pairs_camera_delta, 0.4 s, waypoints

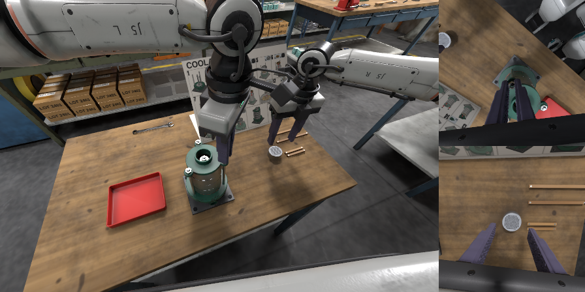R 208 -24 563, 0 63 77, 98 -16 13, 64. L 14 20 393, 0 64 77, -38 71 -59, 12. Base. Head -7 50. Camera 513, 0 -64 -77

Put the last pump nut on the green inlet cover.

R: position x=+0 y=+0 z=+1 | L: position x=+0 y=+3 z=+3 rotation rx=+0.0 ry=+1.9 rz=+2.4 grip=-2 | base forward=+0 left=+0 turn_left=+0.0
